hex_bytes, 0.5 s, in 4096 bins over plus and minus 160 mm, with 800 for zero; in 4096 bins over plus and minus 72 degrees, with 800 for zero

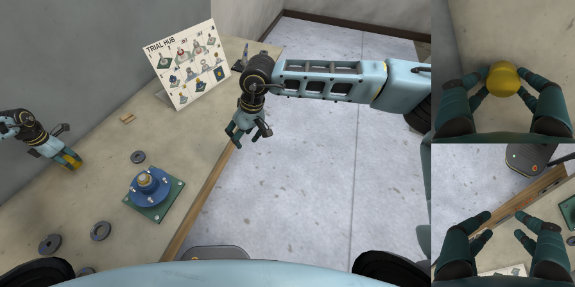R 91 440 329, 0 100 0, -90 0 -44, 38, tips 19 -27 131, 19 27 131, -19 28 131, -19 -27 132. L -570 586 331, 0 100 0, 90 0 -44, 45, tips 19 30 131, 19 -31 131, -19 -31 131, -19 31 131. Base. Camera 622, 0 82 57, 100 0 0

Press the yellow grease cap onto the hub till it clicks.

800800800800800800A8E8008008008008008008008008008008008008048037FD800800800C4E8006CB78E8009BD7438009D0742800650742800800800
